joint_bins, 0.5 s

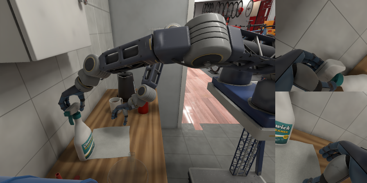R joints 5 70 35 92 46 -48 -26, 830 31 99, 28 24 -93, 86 -49 14, 65, tips 13 1 104, 18 78 105, 3 78 105, -11 78 102. L joints 24 71 54 56 100 -32 -142, 970 158 256, 16 0 -99, -99 0 -16, 38, tips 13 -12 105, 17 -63 105, 4 -63 105, -10 -63 102. Torso joints 738. Camera 662 604 531, 9 -90 -42, -100 -8 -5

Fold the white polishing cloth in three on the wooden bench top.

100 143 106 72 192 171 24 213 128 127 128 128 129 128 128 129 128 128 129 128 128 128 128 128 128 128 128 67 128 122 128 128 135 128 128 134 128 128 134 128 128
